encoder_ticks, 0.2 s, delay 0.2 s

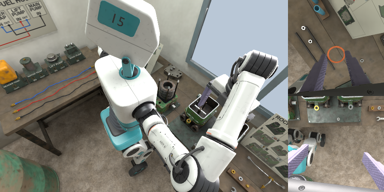R joints 18 129 24 103 -38 115 -152, 247 -365 536, 0 0 -100, 0 -100 0, 128. L joints 113 86 -103 120 -83 98 -68, 346 399 256, 0 0 -100, 98 -21 0, 42. Torso joints 372. Base. Camera -118 -462 1036, 29 51 -81, 87 -49 1
2250,3511,2317,3223,1614,3358,318,128,3335,3027,882,3409,1102,3166,1272,42,372,0,0,2048

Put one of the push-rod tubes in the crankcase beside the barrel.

2249,3512,2317,3223,1614,3358,317,128,3274,3120,871,3308,1024,3125,1017,42,372,0,0,2048
